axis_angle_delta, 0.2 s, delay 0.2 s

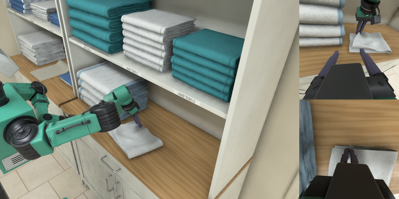R 585 -142 30, 33 -11 -94, -15 -99 7, 8. L 393 -26 66, 87 -27 -41, -19 -96 21, 70. Camera -37 -865 810, 58 60 -55, 72 -69 0

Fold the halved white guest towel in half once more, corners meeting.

right position: -0.1 -0.7 -0.1; rotation: -0.01 0.69 -0.72 0.5; gripper: 0.7
left position: 0.0 0.0 0.0
